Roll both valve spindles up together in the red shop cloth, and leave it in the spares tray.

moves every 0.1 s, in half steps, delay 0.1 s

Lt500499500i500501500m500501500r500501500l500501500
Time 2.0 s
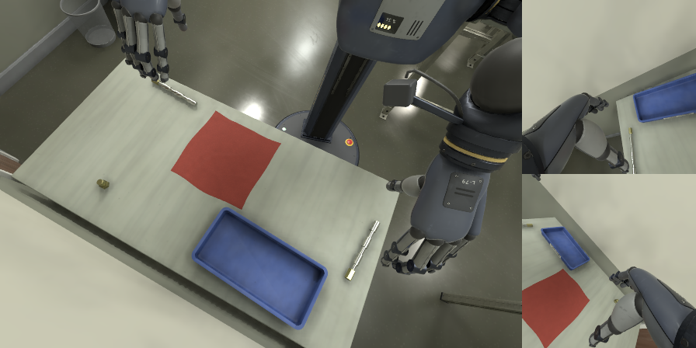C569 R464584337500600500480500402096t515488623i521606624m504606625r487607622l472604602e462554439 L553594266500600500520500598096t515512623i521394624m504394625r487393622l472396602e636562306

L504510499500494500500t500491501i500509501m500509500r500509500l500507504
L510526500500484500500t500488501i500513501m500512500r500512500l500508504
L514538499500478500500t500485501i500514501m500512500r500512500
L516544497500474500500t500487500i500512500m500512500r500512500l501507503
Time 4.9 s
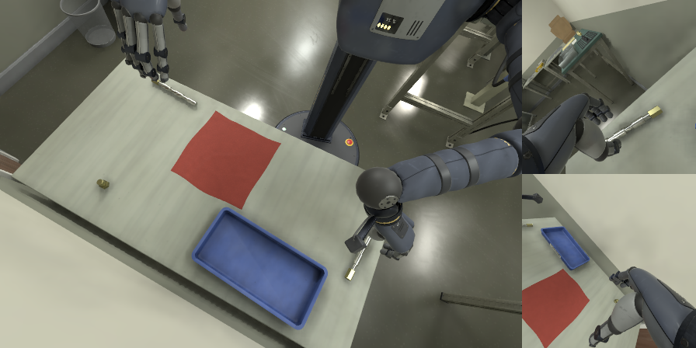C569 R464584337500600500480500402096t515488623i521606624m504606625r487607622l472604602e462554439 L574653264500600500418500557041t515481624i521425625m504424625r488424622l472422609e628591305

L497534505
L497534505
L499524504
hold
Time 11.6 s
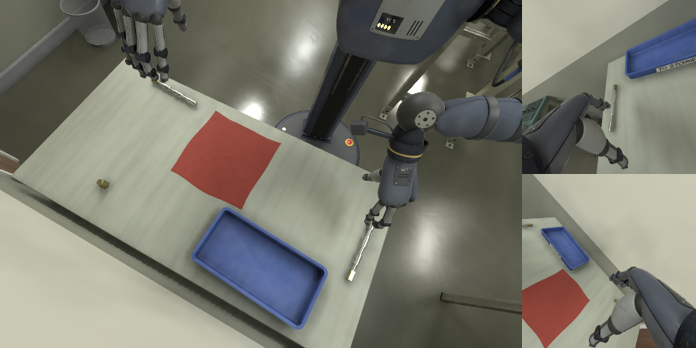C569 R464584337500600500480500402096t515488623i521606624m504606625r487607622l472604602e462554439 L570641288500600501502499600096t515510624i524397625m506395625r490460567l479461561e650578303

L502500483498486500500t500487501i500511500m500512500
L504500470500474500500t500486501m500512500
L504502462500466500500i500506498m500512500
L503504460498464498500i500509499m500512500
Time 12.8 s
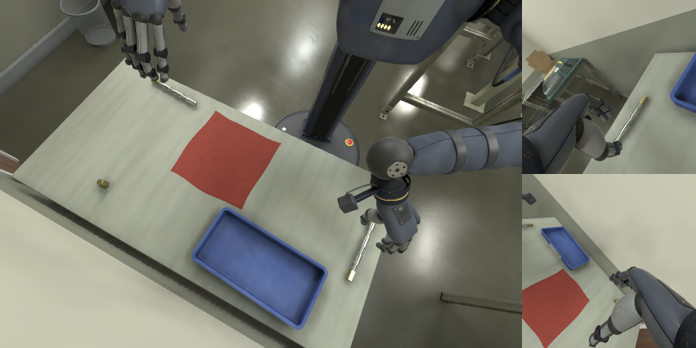C569 R464584337500600500480500402096t515488623i521606624m504606625r487607622l472604602e462554439 L571645267502600498438503578042t515484624i523427625m506427625r490460566l478461560e631583304

L499514478498472498500t500488498i500504499m500504499r500500499l501500499
L498516482498474498500t499502501i500496501m500496501r500500501l501500501
L497518486498478498500
L495520489498480498500m500497501
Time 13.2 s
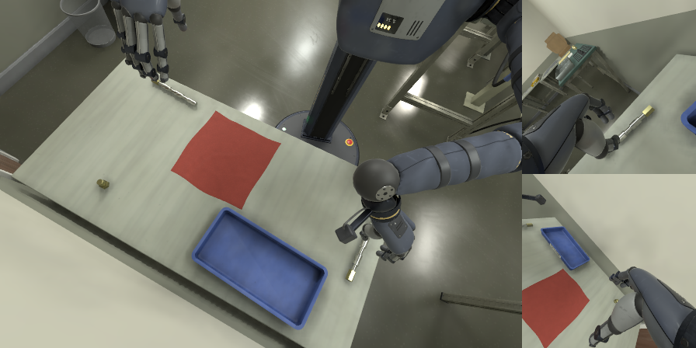C569 R464584337500600500480500402096t515488623i521606624m504606625r487607622l472604602e462554439 L571648262504600498423505564032t515476624i524429625m506429625r490460565l479461559e624587305

L498526490498484498500
L498530492498486498500
L501530494498488498500
L499528496500490498500
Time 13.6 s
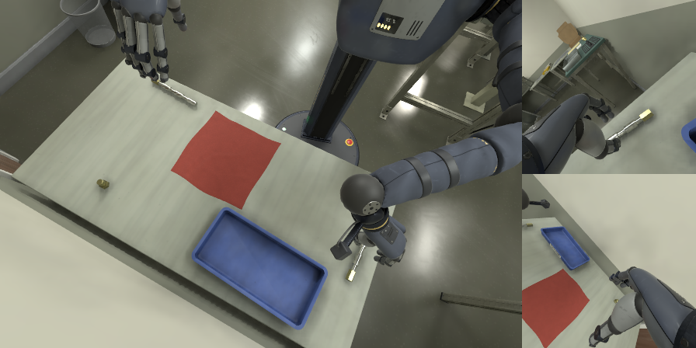C569 R464584337500600500480500402096t515488623i521606624m504606625r487607622l472604602e462554439 L570654260505600497416506554037t515479625i524427626m506427625r490460566l479461560e618591307

hold
L500504500
hold
hold
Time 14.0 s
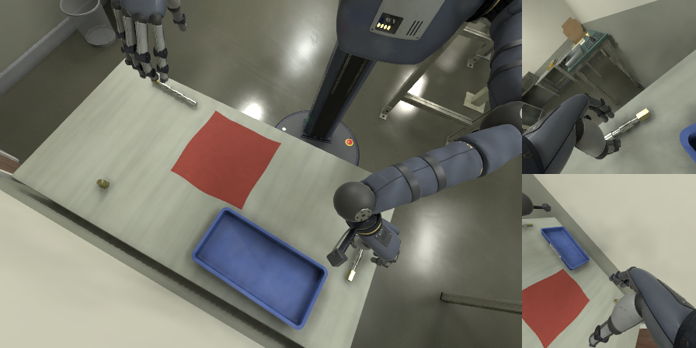C569 R464584337500600500480500402096t515488623i521606624m504606625r487607622l472604602e462554439 L570657260506600497414507551037t515479625i524427626m506427625r490460566l479461560e616592308

L502506500500500502500t500498500i500501500m500501500e508514500
L502512502t501491498i500505499m500504499r500500499l500500499e508522500
L501518504500500502500t500497500i500504500m500503500r500500501l500501500e504522501
L500518502500500502500t501492498i500504499m500504499r500500499l500500499e502518502
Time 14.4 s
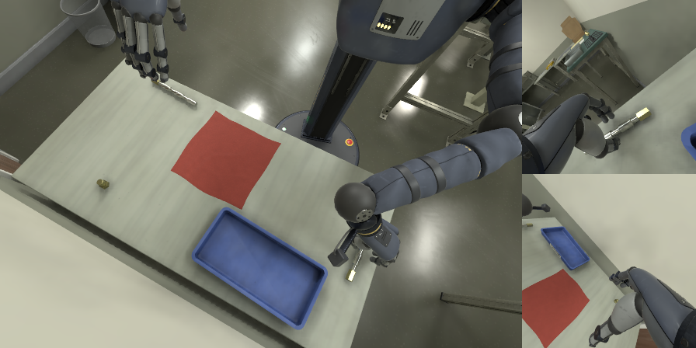C569 R464584337500600500480500402096t515488623i521606624m504606625r487607622l472604602e462554439 L571659260505600497414506551029t515474624i524431625m506430625r490460566l479461559e618596308

L500518502500500502500t500502500i500499500m500499500r500500501l500500501e502514502
L502516502500500502500i500499500m500500501e504512501
L502508500500500502500t499504501
L500504500
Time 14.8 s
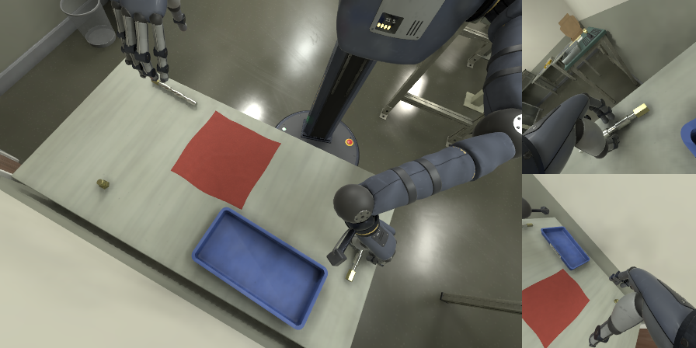C569 R464584337500600500480500402096t515488623i521606624m504606625r487607622l472604602e462554439 L571662260504600498414504551028t515474623i524430625m506430626r490460567l479461560e618598308

L500504500t500503501m500500499l500500499
hold
Lt500499501i500504500m500505500
Lt500498501m500504500
L500504500t500497500i500504500m500505500
L500504500t500496500i500504500m500505500
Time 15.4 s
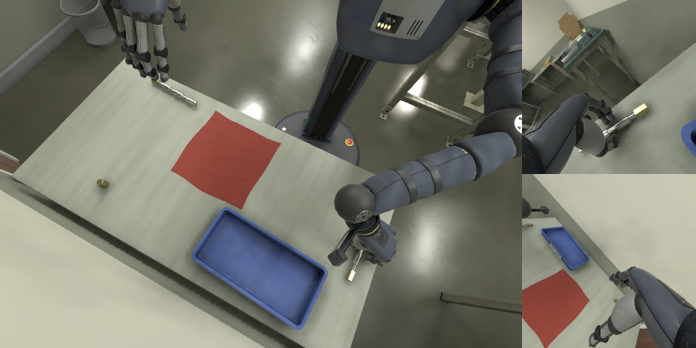C569 R464584338500600500480500402096t515488623i521606624m504606625r487607622l472604602e462554439 L571661260503600498414504551023t515472624i524434625m506434625r490460567l478461559e618598308

Lt500496500i500504500m500505500
Lt500496500i500505500m500505500
Lt500495500i500505500m500505500
Lt500495500i500505500m500500499
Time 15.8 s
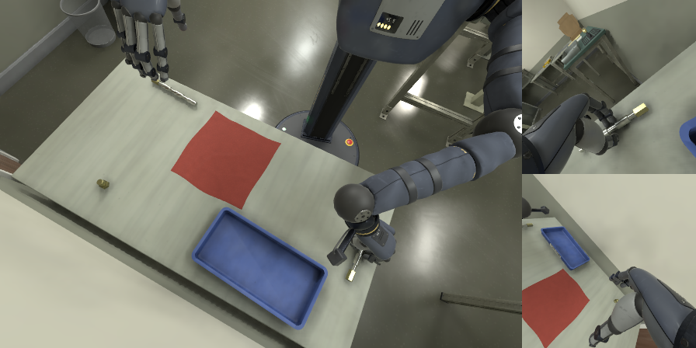C569 R464584337500600500480500402096t515488623i521606624m504606625r487607622l472604602e462554439 L570661260503600498414504551015t515470625i524439625m506440626r490460567l478461559e618598308

Lt500495500i500505500m500498500
Lt500494500i500505500m500498500
Lt500496499i500500499
Lt501486495i499507497m500506497r500500498
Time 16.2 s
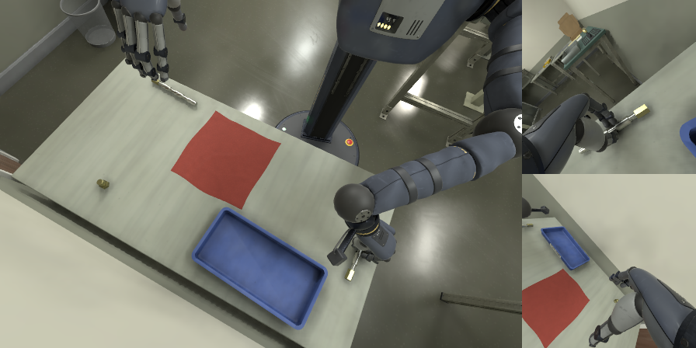C569 R464584338500600500480500402096t515488623i521606624m504606625r487607622l472604602e462554439 L570661260503600498414504551011t515467625i524443626m506439625r490460567l478461559e618598308

Lt503474489i497513495m499512495r500500497l501500497
Lt504466483i496519492m499515492r500500497
Lt504468484r500500497
L502502500m499515493r500500497l501499498
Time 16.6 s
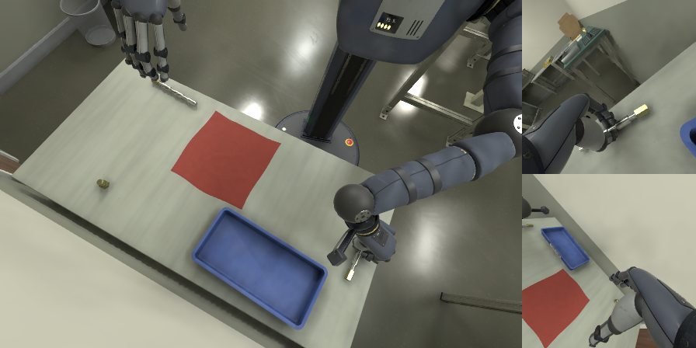C569 R464584337500600500480500402096t515488623i521606624m504606625r487607622l472604602e462554439 L570662260503600498414504551005t516463624i523445625m506441624r490460563l479461557e618598308

L502500498r500500497l501499498
L502496498r500500497l500500498
L502490500r500500497l500500498
L502484500t502475489i498513494m500512494l500500498
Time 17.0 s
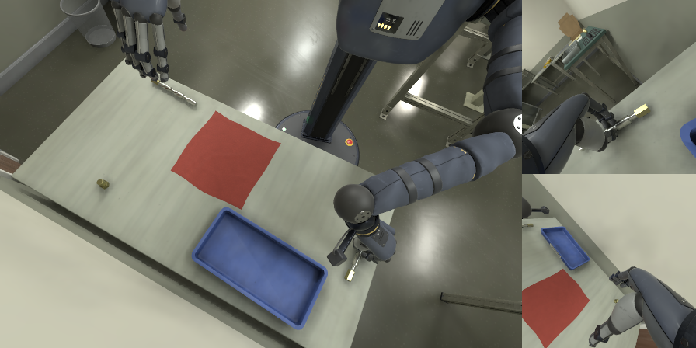C569 R464584337500600500480500402096t515488623i521606624m504606625r487607622l472604602e462554439 L571661260504600498414504551005t516463624i523444625m505442625r490460560l479460554e618598308

L502480500t501478491i498511495m500510495r500499497l500499498
L500480502l500499498
L500480502t501476489i498512495m500511494
L500480500t502473488i498514495m500513494r499499499l500499499
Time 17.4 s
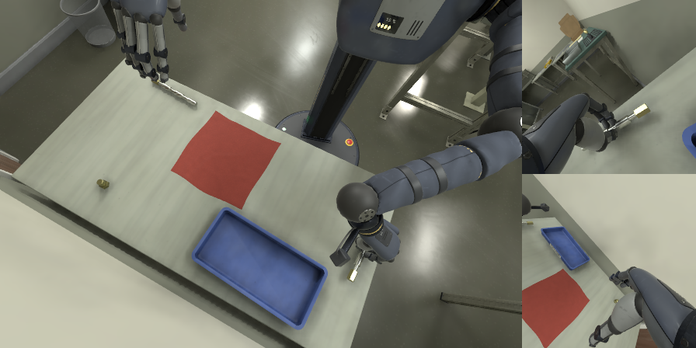C569 R464584337500600500480500402096t515488623i521606624m504606625r487607622l472604602e462554439 L571658260504600498414504551005t516463624i523444625m505442625r490459557l479459552e619596307

L500480500t502470486i497515494m500514493
L498480500t503468484i496516493m499515492r500498499
hold
hold
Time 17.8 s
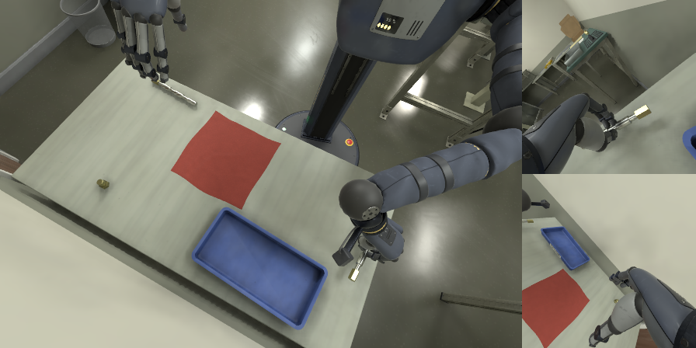C569 R464584337500600500480500402096t515488623i521606624m504606625r487607622l472604602e462554439 L571654260504600498414504551005t515463624i522445625m506441625r490458556l478458551e619594307

L500498500
hold
L500498502500502500500
L503496514500510500500t503469485r499500500
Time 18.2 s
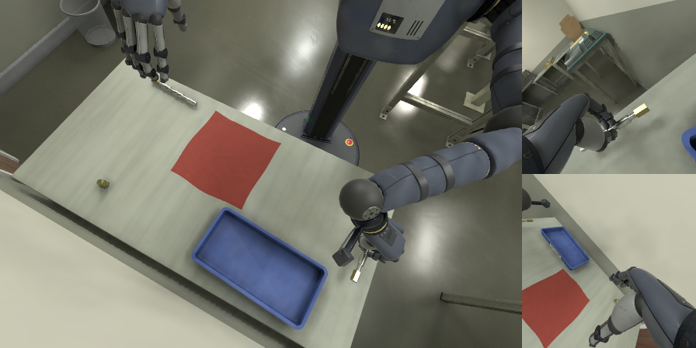C569 R464584337500600500480500402096t515488623i521606624m504606625r487607622l472604602e462554439 L571654260504600498414504551005t515463624i522445625m505442624r490457556l478458551e619594307

L505496523500518500500
L505496530500524500500
L501496534500528500500
L500496537500530500500
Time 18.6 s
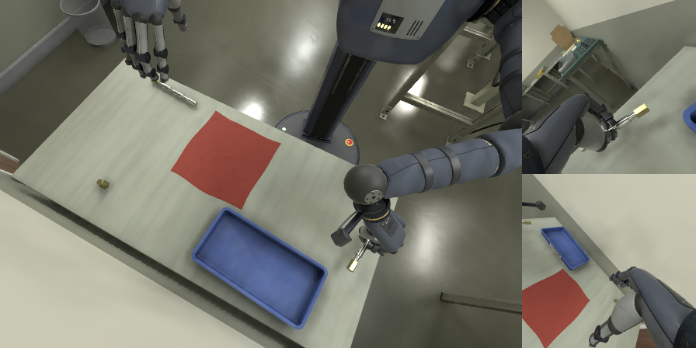C569 R464584337500600500480500402096t515488623i521606624m504606625r487607622l472604602e462554439 L571653266503600497424504565005t515463624i522445625m505442624r490457556l478458551e627592305

L500496539502530500500
L498496539502532500500
L497498540500534500500
L494498538500534500500t502469485
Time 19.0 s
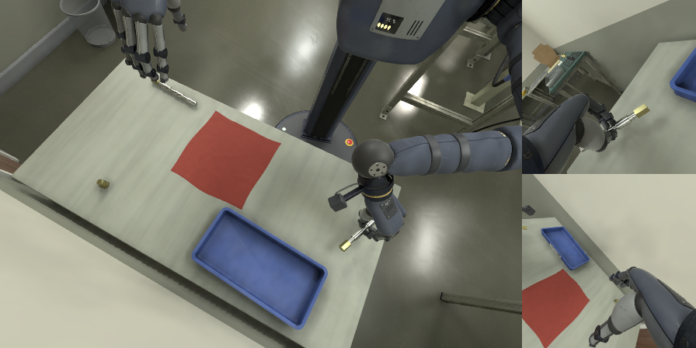C569 R464584337500600500480500402096t515488623i521606624m504606625r487607622l472604602e462554439 L570653275503600496443505582005t515463624i522445625m505442624r490457556l478458551e634591304

L490498539502534500500
L488498539502534500500
L486498540500534500500
L484498540500532500500
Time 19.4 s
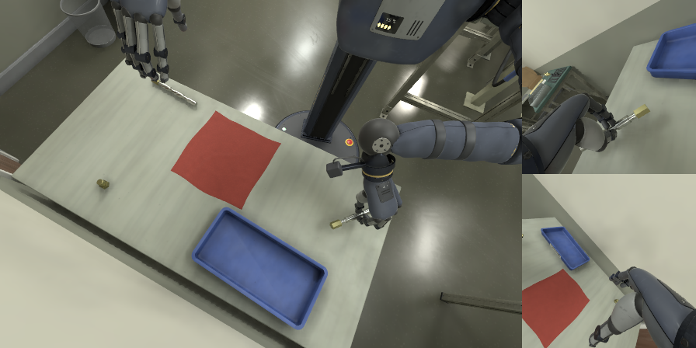C569 R464584337500600500480500402096t515488623i521606624m504606625r487607622l472604602e462554439 L568653283502600496466504594005t514463624i522445625m505442624r490457556l478458551e637589303

L482498539500532500500
L481498535500530502500e506504501
L481500533500528500500e502502500
L480500531502526500500e500500500
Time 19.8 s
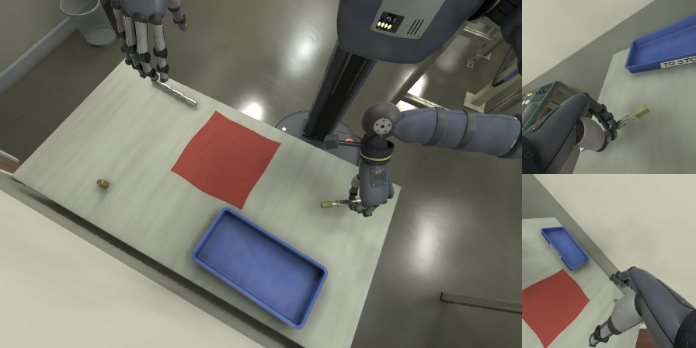C569 R464584337500600500480500402096t515488623i521606624m504606625r487607622l472604602e462554439 L564653291500600495488505599005t514463624i522445625m505442624r490457556l478458551e638588303

L481500527502522500500e500500500
L489498515500512502500t502470485e498498500
L497502507500504500500
hold
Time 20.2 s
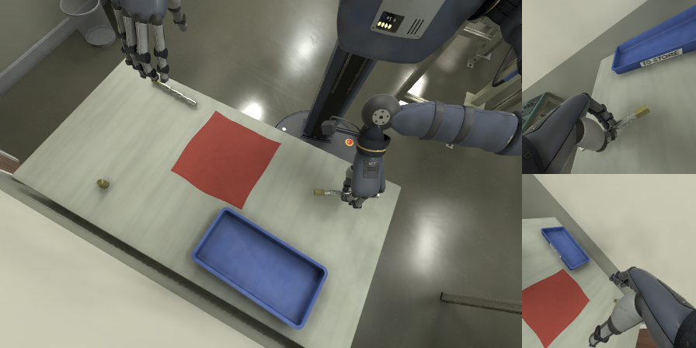C569 R464584337500600500480500402096t515488623i521606624m504606625r487607622l472604602e462554439 L561653295500600496499504600005t514463624i522445625m505442624r490457556l478458551e638589303

hold
B500500499
B500500491
B500500476
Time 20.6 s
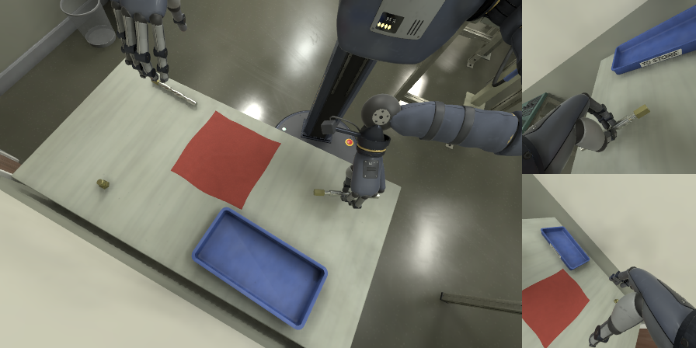C569 R464584338500600500480500402096t515488623i521606624m504606625r487607622l472604602e462554440 L560653295500600496499504600005t514463624i522445625m505442625r490457556l478458551e637589303

L498498502 B500500459
R497500505 B500500446
R497500507 B500500437
L498498502t501470486m500516491 B500500433
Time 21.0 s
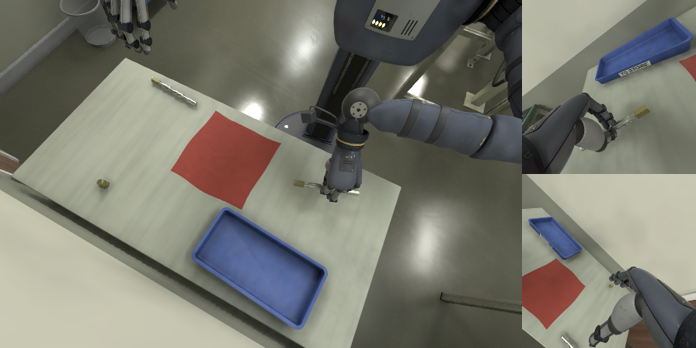C569 R454584359500600500465500406096t515488623i521606624m504606625r487607622l472604602e468554459 L542653301499600496515504599004t514463624i522445625m505442625r490457556l478458551e619589297

R500498502 B500500435
B500500441
B500500451
Lt502469485i499517492m503515492 B500500465
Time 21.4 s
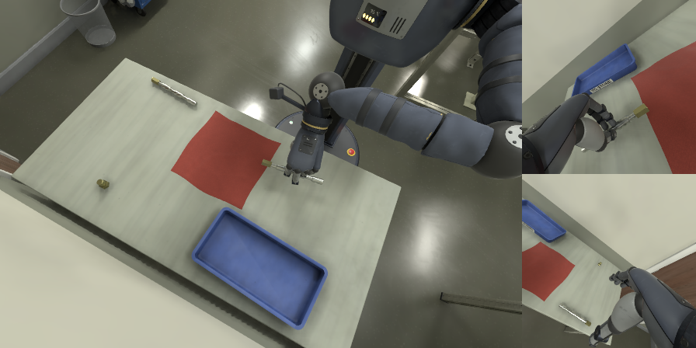C569 R446584385500600500449500414096t515488623i521606624m504606625r487607622l472604602e478554481 L522653312499600496532504595000t512452620i521449624m503449621r490457556l478458551e598588294

R503500497 Lt507479488i499512494m502508497 B500500483
R503500495 L503502497t502507504i501497502m503496504r500503510l501503509
R503498493 Li500496504m502498504
Lt501507505m502500503
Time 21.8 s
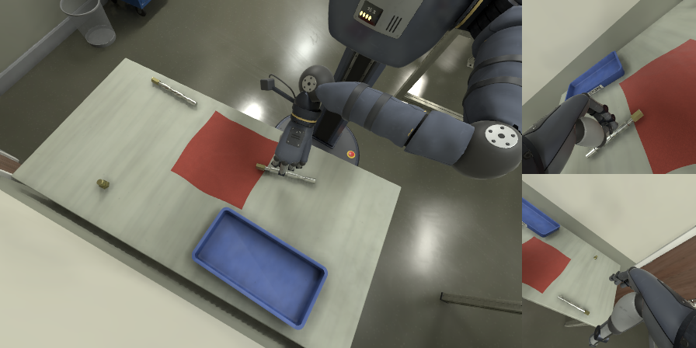C569 R445584389500600500446500416096t515488623i521606624m504606625r487607622l472604602e480554484 L520653314499600496535504594000t514452621i524450625m505446624r490460564l479461558e594589294

R500500500 Lt501505503m501503501
Lt501499500i498504499m500503499l500499500
Lt503486493i497510495m499510494r500499498l500499498
Lt504475486i495515492m499515491r500500497l501500497
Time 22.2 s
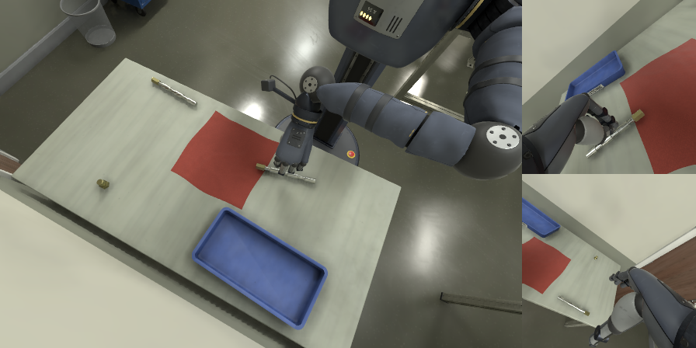C569 R445584389500600500446500416096t515488623i521606624m504606625r487607622l472604602e480554484 L520653314499600496535504594000t514451622i524451625m506448625r490460565l479461559e594589294

L502500498t505474485i495515492m499516491l501500497
Lm500515491r500500497
Lt504480488i495512494m500511494l500500498
Lt503482490i497508496r500500498
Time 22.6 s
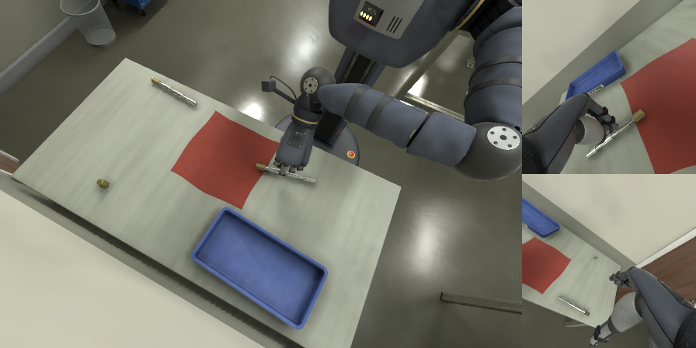C569 R445584388500600500446500416096t515488623i521606624m504606625r487607622l472604602e480554484 L520653314499600496535504594000t514449621i523453624m504449624r490460562l479461556e594589294

Lt502497499i500493502m500513486
Lt500526507i498465506m502515472r500500501l501500500
Lt499551506i495451502m502509458r500500502l501500502
Lt498561502i494459499m501501464r500501503l500500503
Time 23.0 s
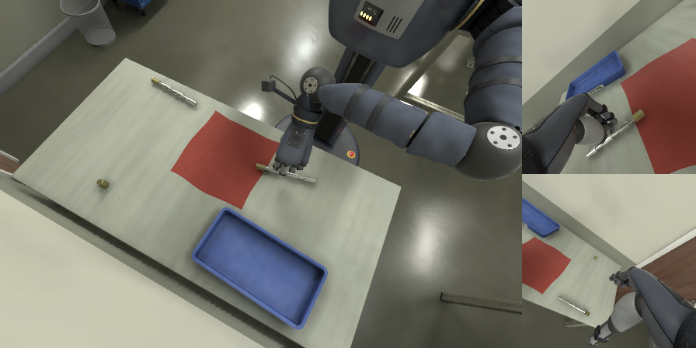C569 R445584388500600500446500416096t515488623i521606624m504606625r487607622l472604602e480554484 L520653314499600496535504594014t516471627i523421629m505463595r490460562l479461556e594589294

Lt500539497i496474495m501494479r500500502l500500503
Lt501519496i495487496r500500502
Ll500500502
Lr500500502
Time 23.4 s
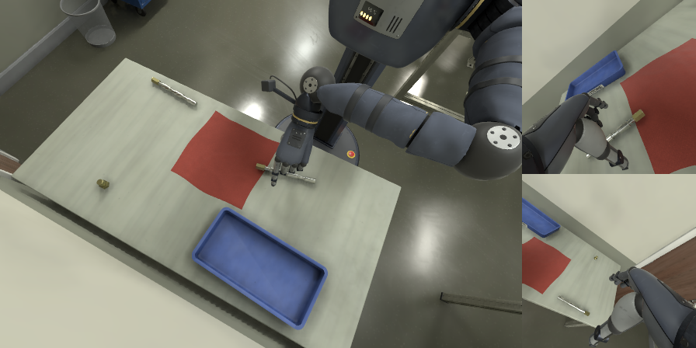C569 R445584389500600500446500416096t515488623i521606624m504606625r487607622l472604602e480554484 L520653314499600496535504594070t515511624i516395624m506457575r490461565l479461559e594588294

Lt499500500i500501500r500499501
L502502500t500491501i500509502r500499501
L505504497502498500500t500489501i500512501
L507508496502494500500t500488500i499515496
L507508496502494500500t500491497i500512492
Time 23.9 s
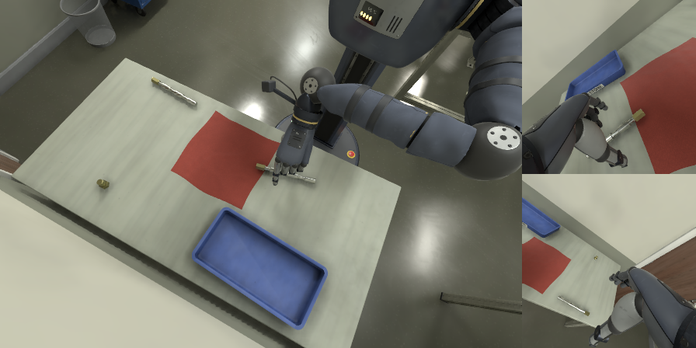C569 R445584389500600500446500416096t515488623i521606624m504606625r487607622l472604602e480554484 L520653313499600497534503594055t515502625i515406625m506457575r490460566l479461560e595589294

L507510496502494500500t500490490i501513483
L507510494502494500500t501488483i502511486
L509510494502494500500t500491486i501510492
L509510494504494499500t501489492i501510499
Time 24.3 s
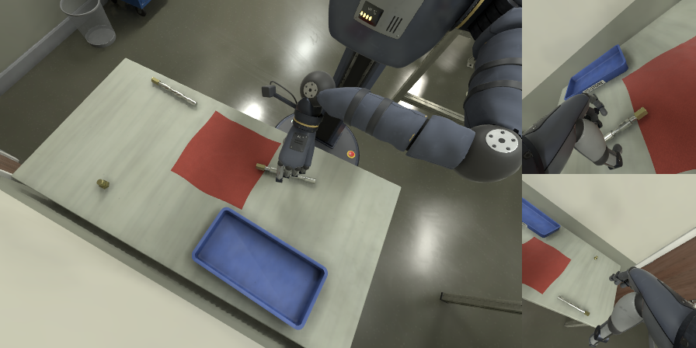C569 R445584389500600500446500416096t515488623i521606624m504606625r487607622l472604602e480554484 L522656313499600498529502596031t516487612i517424608m506457575r490460566l479461560e596591293

L507510496503494497500t501489497i500505500
L505508497t501490499i500505500
L502506500500498500500t500500499i501503499m500500499
L502502500t500497498i502509496m500500497r500500498l500500498
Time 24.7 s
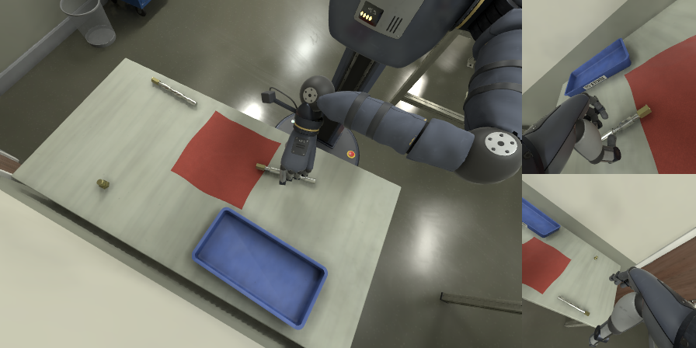C569 R445584388500600500446500416096t515488623i521606624m504606625r487607622l472604602e480554484 L523658312500600500526500597016t517475607i517432608m506457574r490460566l479461560e596592293

Lt500501500i500501500m500499500r500501500l501500500
Lt500498500m500500501r500500501
L500500500t500498500i499501501m500500501r500500501
L500506500t501498500i500499500m500500501
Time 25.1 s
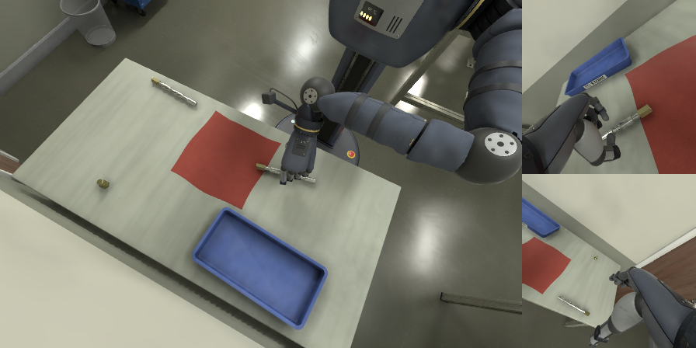C569 R445584389500600500446500416096t515488623i521606624m504606625r487607622l472604602e480554484 L524658312500600500526500597014t517474606i517434607m506457574r490460566l479461560e597592293

L500516500t501496499i501504499m500500499r500500499l500500499
L500524500t500500501i500498501m500500501r500499500l499500500
L498528498r500499500
L498528498m500500501r500500501
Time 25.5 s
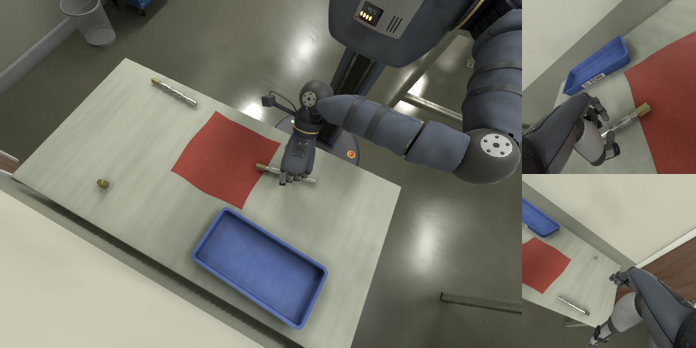C569 R445584389500600500446500416096t515488623i521606624m504606625r487607622l472604602e480554484 L524662312500600500526500597011t517472606i518435608m506457574r490460566l478461559e596594294

L500528498l501500500
L502520498
hold
hold
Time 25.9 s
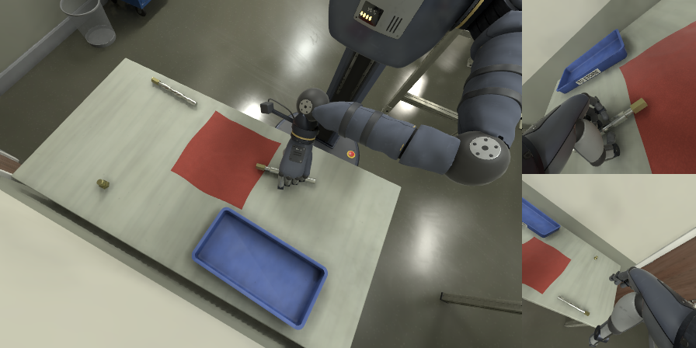C569 R445584389500600500446500416096t515488623i521606624m504606625r487607622l472604602e480554484 L523666311500600500526500597012t517473607i518434608m506457575r490460567l479461560e596596294

Lt500499500i499501500
L502502500t500495500i500505500
L502504500
Li500505501
Lt500498500i500504501
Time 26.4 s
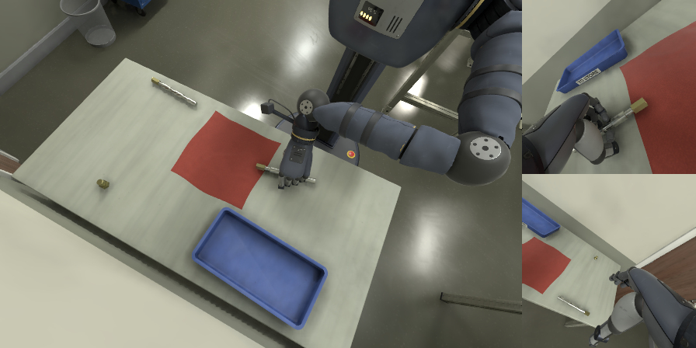C569 R445584389500600500446500416096t515488623i521606624m504606625r487607622l472604602e480554484 L523667311500600500526500597006t517468607i518439607m506457575r490460567l479461560e596596294

Li500505501
L500504500t500498500i500505500
Lt500501500i500505500
L500500500t500502500i500505500
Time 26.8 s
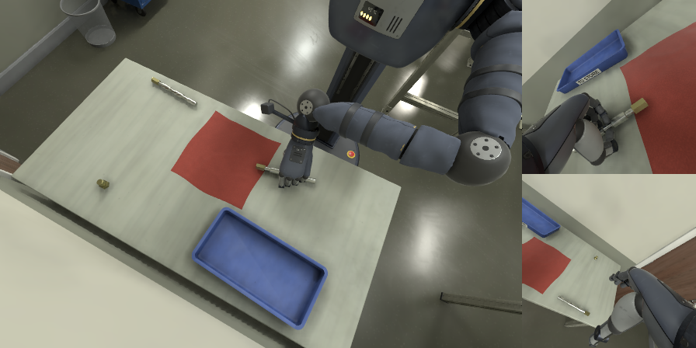C569 R445584389500600500446500416096t515488623i521606624m504606625r487607622l472604602e480554484 L523666311500600500526500597002t517467607i519444608m506457575r490460567l479461560e596596294

L500494500t500499499i500501499m500500499r500500499
L500486502t501495498i501502498m500500497r500500497l500500498
L498482500t501493497i501503497m500500497l500500497
L498488500m500500497r500500497l501500497
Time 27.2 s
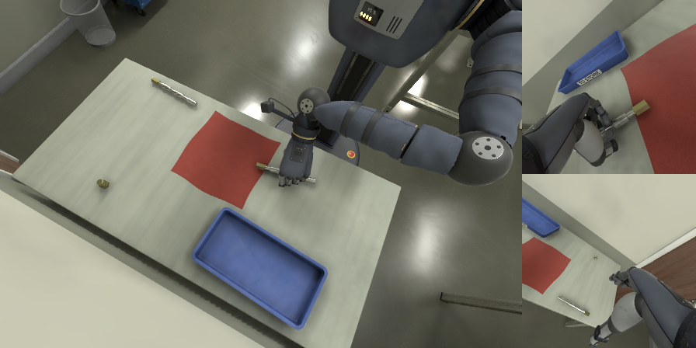C569 R445584388500600500446500416096t515488623i521606624m504606625r487607622l472604602e480554484 L523664311500600500526500597000t518466606i519445607m506457572r490460564l479461558e596595294

Lt500495498i500504499m500500497r500500497l501499497
Lt500498500m500500497r500500497
Lt500498500i500502500m500500497r500500497l500500498
Lt500505502i499491502m500500502r500501503l499501502
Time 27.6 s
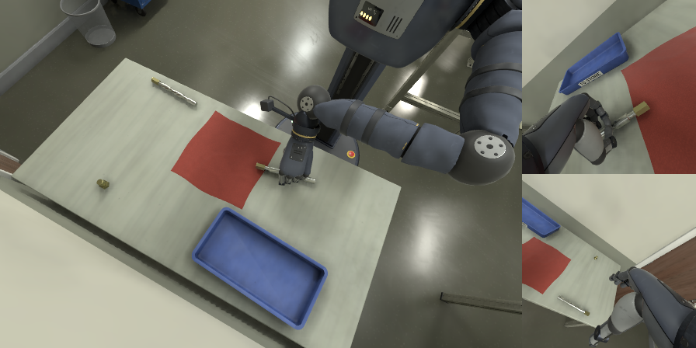C569 R445584388500600500446500416096t515488623i521606624m504606625r487607622l472604602e480554484 L523664311500600500526500597000t518462605i519449606m506457568r490460561l479460555e596595294

Lt500510502i498485502l500501503
hold
Lt500506501m500500502r500500502l500500502
Lm500500503r500499501l500500502
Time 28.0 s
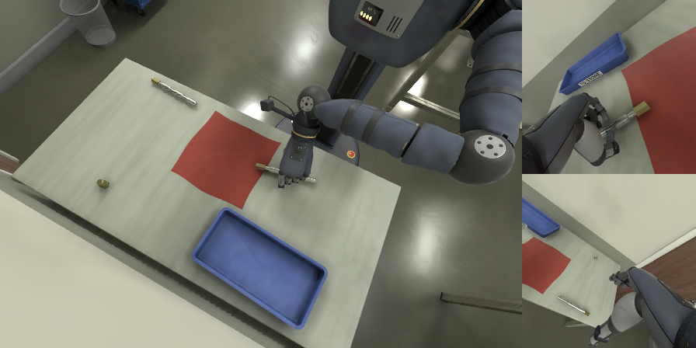C569 R445584389500600500446500416096t515488623i521606624m504606625r487607622l472604602e480554484 L523664311500600500526500597010t518471607i518434608m506457571r490461565l479461558e596595294

Lm500500503r500499501
hold
L502502500
L502506500
L500510500
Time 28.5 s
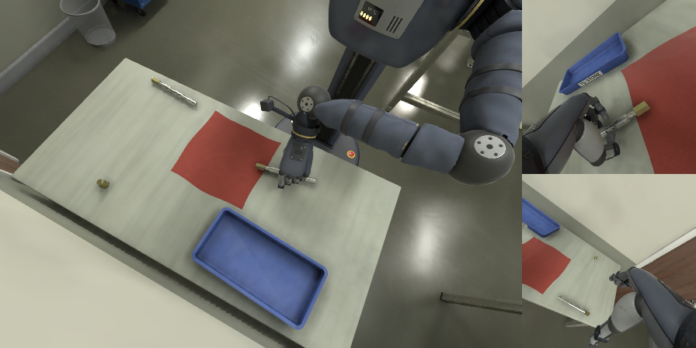C569 R445584389500600500446500416096t515488623i521606624m504606625r487607622l472604602e480554484 L523664311500600500526500597011t518472607i517434608m506457574r490460566l479461559e596595294

L500510500
L502510500
L500510500
hold
